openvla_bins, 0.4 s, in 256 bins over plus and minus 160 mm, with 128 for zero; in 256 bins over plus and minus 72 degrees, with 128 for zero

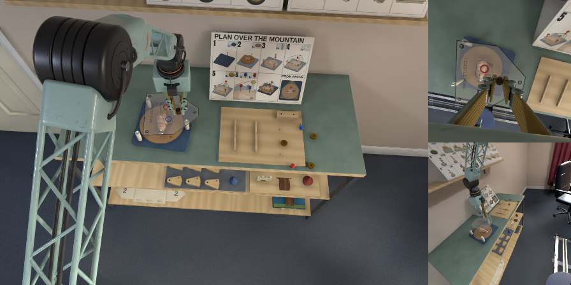R -143 -134 1249, 0 46 89, 100 -2 2, 20. Base. Camera 2021, 1 -46 -89

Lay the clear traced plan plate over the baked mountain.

101 135 142 128 136 143 15 128 128 128
